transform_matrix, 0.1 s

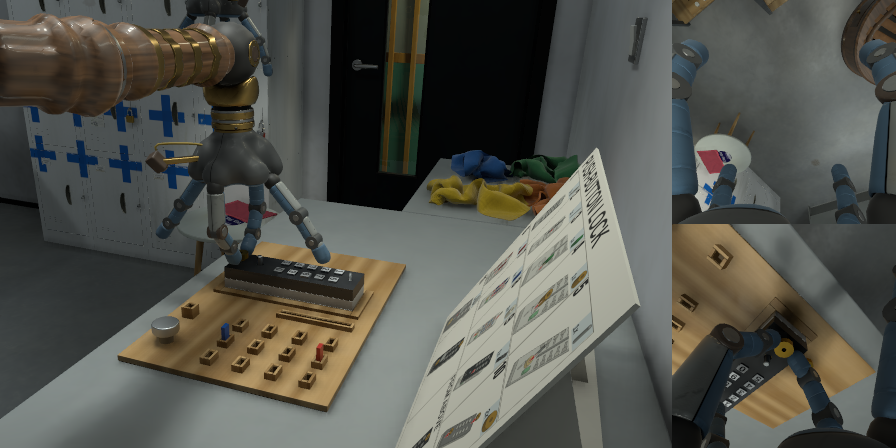R 652 16 67, 3 -2 -100, 28 96 -1, 18, tips 0 -19 179, 138 0 164, 0 19 179, -132 0 168. L 489 543 284, 0 0 -100, 0 -100 0, 195, tips 0 110 179, 110 0 179, 0 -110 179, -110 0 179. Camera 839 -767 402, -5 94 -34, 100 7 3
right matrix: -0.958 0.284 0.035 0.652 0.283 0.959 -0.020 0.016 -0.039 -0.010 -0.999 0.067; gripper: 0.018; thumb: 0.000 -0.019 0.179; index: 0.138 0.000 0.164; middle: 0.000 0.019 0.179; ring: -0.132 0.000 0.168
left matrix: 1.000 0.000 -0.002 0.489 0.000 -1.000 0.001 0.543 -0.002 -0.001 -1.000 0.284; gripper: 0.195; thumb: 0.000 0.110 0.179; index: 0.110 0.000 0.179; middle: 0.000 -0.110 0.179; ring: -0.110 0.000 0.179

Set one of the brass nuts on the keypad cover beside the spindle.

right matrix: -0.810 0.586 0.025 0.652 0.586 0.810 -0.031 0.016 -0.038 -0.011 -0.999 0.067; gripper: 0.004; thumb: 0.000 -0.016 0.177; index: 0.139 0.000 0.164; middle: 0.000 0.017 0.178; ring: -0.133 0.000 0.168
left matrix: 1.000 0.000 -0.001 0.489 0.000 -1.000 0.001 0.543 -0.001 -0.001 -1.000 0.284
